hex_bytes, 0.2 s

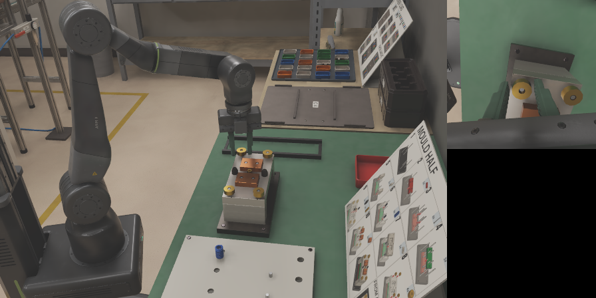R 4 645 1030, 0 100 0, 100 0 5, 34. Camera 742, -4 53 85, 100 7 0

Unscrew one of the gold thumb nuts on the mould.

7F77FE8097FE7FDDCFAFC
